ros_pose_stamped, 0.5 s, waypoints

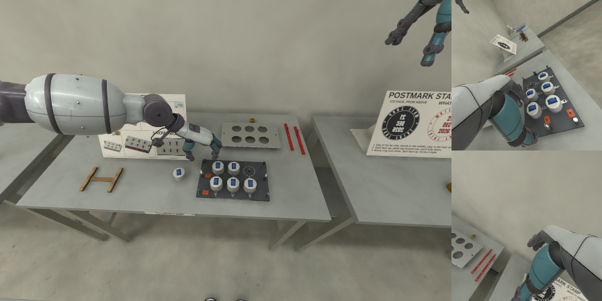R 669 -467 491, 0 0 -100, 100 0 0, 119, tips 21 -14 152, 30 130 154, 6 130 155. L 557 112 129, 1 1 -100, -20 98 0, 68, tips 22 -14 153, 30 -102 155, 6 -102 155. Base. Head 3 50. Camera 144 3 662, 64 3 -77, 4 -100 0
right_pose: {position: {x: 0.6686, y: -0.4669, z: 0.4905}, orientation: {x: 0.707, y: 0.707, z: 0.001, w: 0.002}}
right_gripper: {position: 0.1190}
right_thumb: {thumb_x: 0.0213, thumb_y: -0.0136, thumb_z: 0.1519}
right_index: {index_x: 0.0300, index_y: 0.1296, index_z: 0.1536}
right_middle: {middle_x: 0.0057, middle_y: 0.1303, middle_z: 0.1545}
left_pose: {position: {x: 0.5574, y: 0.1122, z: 0.1289}, orientation: {x: -0.103, y: 0.995, z: 0.002, w: 0.006}}
left_gripper: {position: 0.0678}
left_thumb: {thumb_x: 0.0215, thumb_y: -0.0140, thumb_z: 0.1533}
left_index: {index_x: 0.0302, index_y: -0.1020, index_z: 0.1547}
left_middle: {middle_x: 0.0060, middle_y: -0.1024, middle_z: 0.1548}
base: {forward: 0.0000, left: 0.0000, turn_left: 0.000}
head: {pan: 0.045, tilt: 0.873}

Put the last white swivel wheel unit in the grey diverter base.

right_pose: {position: {x: 0.6689, y: -0.4662, z: 0.4906}, orientation: {x: 0.707, y: 0.707, z: 0.001, w: 0.002}}
right_thumb: {thumb_x: 0.0212, thumb_y: -0.0135, thumb_z: 0.1519}
left_pose: {position: {x: 0.5497, y: 0.1796, z: 0.1258}, orientation: {x: 0.223, y: 0.975, z: 0.003, w: 0.000}}
left_thumb: {thumb_x: 0.0217, thumb_y: -0.0142, thumb_z: 0.1532}
left_index: {index_x: 0.0302, index_y: -0.1023, index_z: 0.1547}
left_middle: {middle_x: 0.0060, middle_y: -0.1027, middle_z: 0.1548}
base: {forward: -0.0001, left: 0.0001, turn_left: 0.000}
